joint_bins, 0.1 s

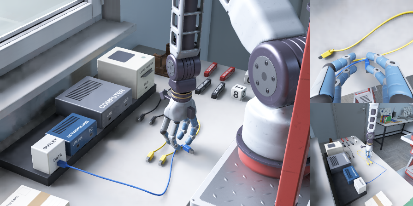R joints 37 59 119 0 2 74, 552 -265 773, 0 0 -100, -36 -93 0, 24, tips 18 -20 146, 18 20 147, -18 20 147, -18 -20 147. Torso joints 537. Base. Camera 20 898 1661, 40 -76 -51, -88 -48 2

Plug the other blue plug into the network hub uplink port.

128 128 128 128 128 128 48 128 128 128 128 128 128 128 128 128 128 128 128 128 128 128 128
